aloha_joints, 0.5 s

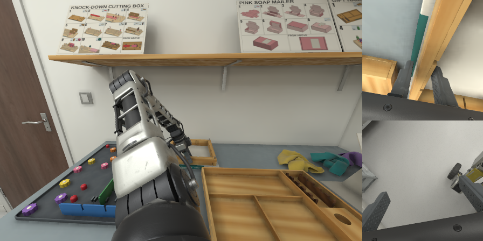R joints 146 53 -123 120 -51 116 -169, 272 -289 252, -32 -34 -88, -73 68 0, 110. L joints 29 127 -84 93 -12 41 91, 200 626 54, 43 -11 -90, 25 97 0, 30. Torso joints 388. Base. Head 80 18. Camera 56 92 446, 17 94 -31, 98 -17 0
[0.504, 2.212, -1.460, 1.622, -0.213, 0.716, 1.590, 0.27, 2.542, 0.928, -2.144, 2.095, -0.891, 2.017, -2.949, 1.00, 0.388, 0.000, 0.000, 0.000, 1.395, 0.312]

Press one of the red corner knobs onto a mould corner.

[0.490, 2.347, -1.430, 1.580, -0.229, 0.915, 1.540, 0.27, 2.542, 0.927, -2.144, 2.095, -0.890, 2.017, -2.948, 1.00, 0.388, 0.000, 0.000, 0.000, 1.394, 0.312]
